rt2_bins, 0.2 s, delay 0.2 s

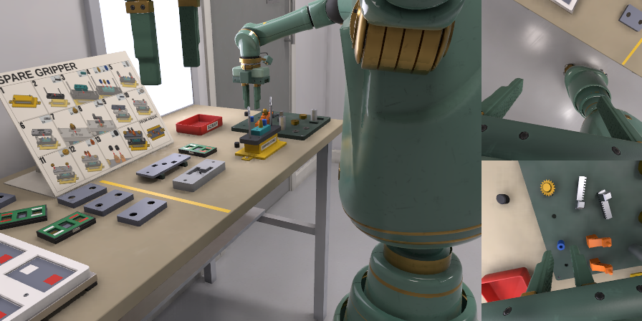R 467 -548 56, 0 1 -100, -97 26 0, 26. L 338 334 323, 0 0 -100, 0 -100 0, 110. Base. Camera 118 826 400, 26 -90 -35, -96 -26 -4

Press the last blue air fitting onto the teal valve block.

0 128 128 128 128 128 128 195 128 128 128 128 128 128 0 128 128 128
